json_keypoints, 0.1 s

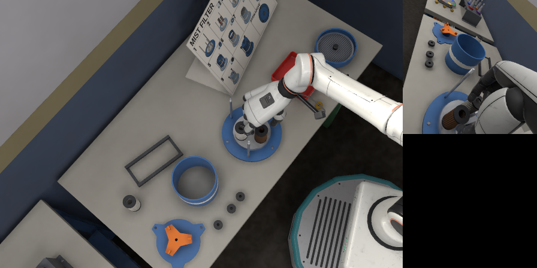R 537 -158 994, 0 0 -100, 79 62 0, 33, tips 22 29 176, 21 105 178, 9 62 105, -14 57 94, -30 55 85. Camera 474 298 2308, 18 -27 -95, -95 -29 -9
{"arm": {"points": [537.2, -158.0, 1113.5, 516.2, -174.3, 993.5, 558.2, -141.3, 993.6], "thumb": [21.5, 28.5, 176.4], "index": [21.0, 104.8, 177.9], "middle": [8.9, 61.6, 105.3], "ring": [-14.0, 57.0, 94.2], "little": [-30.2, 55.0, 84.6]}}

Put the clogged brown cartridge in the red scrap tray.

{"arm": {"points": [537.4, -157.4, 1111.9, 516.3, -173.4, 991.9, 558.3, -140.9, 991.9], "thumb": [21.6, 28.4, 176.4], "index": [20.7, 104.5, 177.8], "middle": [8.7, 61.9, 104.8], "ring": [-14.1, 57.1, 93.8], "little": [-29.9, 55.0, 84.5]}}
